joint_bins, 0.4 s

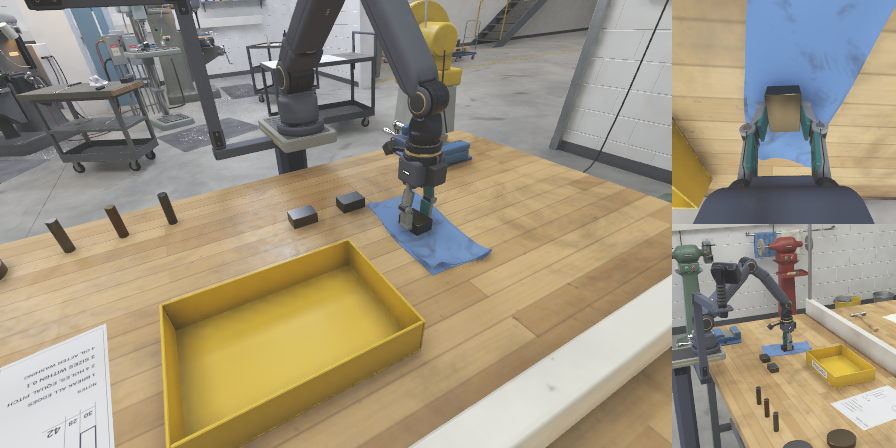R joints -7 41 3 101 -3 38 6, 541 69 29, 0 0 -100, -9 100 0, 40. Camera 959 -302 386, -75 35 -56, 45 89 -5

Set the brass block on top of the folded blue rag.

128 129 128 128 128 127 128 143
